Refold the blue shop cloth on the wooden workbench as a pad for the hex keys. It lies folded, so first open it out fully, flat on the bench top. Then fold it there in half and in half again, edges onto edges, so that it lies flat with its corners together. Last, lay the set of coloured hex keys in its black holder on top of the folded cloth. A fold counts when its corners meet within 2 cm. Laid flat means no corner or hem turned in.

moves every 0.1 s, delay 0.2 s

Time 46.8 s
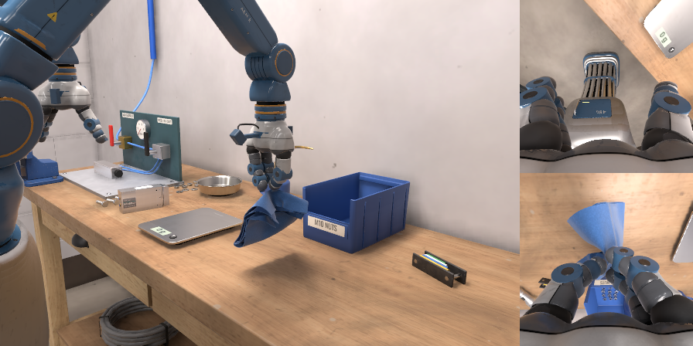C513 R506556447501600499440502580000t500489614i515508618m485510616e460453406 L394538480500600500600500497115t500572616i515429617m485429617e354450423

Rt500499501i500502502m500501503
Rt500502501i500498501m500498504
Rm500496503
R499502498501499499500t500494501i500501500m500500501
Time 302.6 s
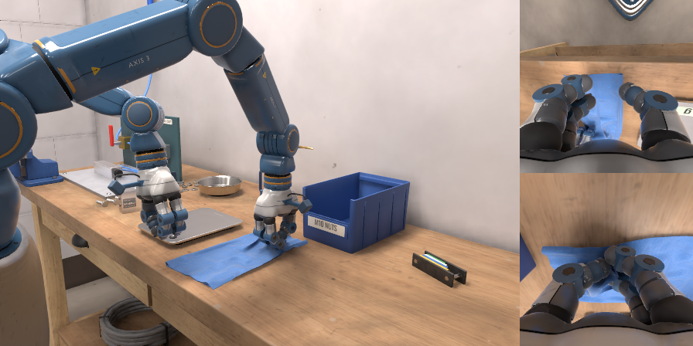C513 R509595466500600501426500433000t500494611i517507613m484508613e479486420 L452578444514598485433521571030t500527616i515474617m485475617e373497447

hold
hold
hold
hold
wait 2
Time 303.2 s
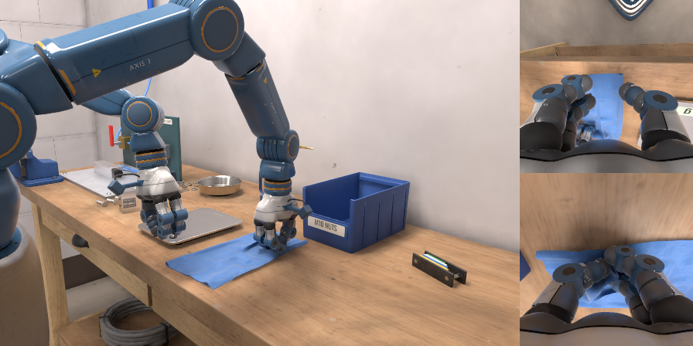C513 R509596466500600501426500433000t500494611i517507613m484508613e479487420 L452578444514598485433521571030t500527616i515474617m485475617e373497446

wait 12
R501500501
R503500502t500501499i498499499m501498499
R503499502t500491503i498508502m501507502
R503499502t500489505i498509504m501508504
R503499502t500483505i499514504m501514504
R503498502t500491503i499507503m501507502
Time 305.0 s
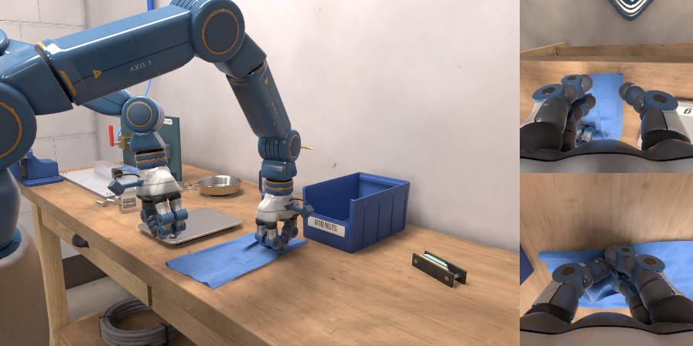C513 R511596467500600501426500433000t500490612i516510614m484511614e479488420 L452578444514598485433521571030t500527616i515474617m485475617e373497446

R503499502t500490501i500509501m501509501
R502500502t500496501i500504501m500503501
R502500502t500493500i500508500m500508500
R503499503t500497500i500503500m500503500
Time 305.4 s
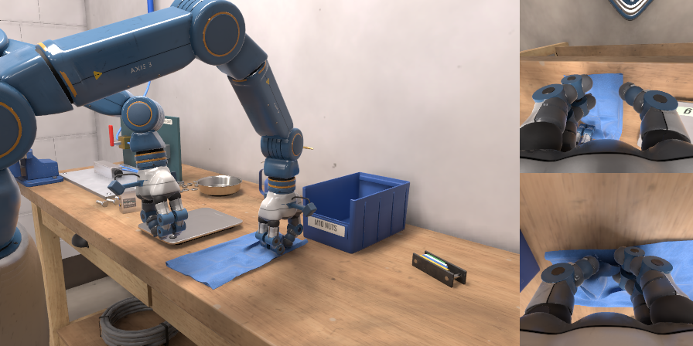C513 R512596468500600501426500433021t500477616i515520617m485521617e480489421 L452578444514598485433521571030t500527616i515474617m485475617e373497447

R503499503t500493500i500508500m500508500
R503500502t500498500i500503500m500503500
R503500502t500493500i500508500m500507500
R503499502t500489500i500511500m500511500
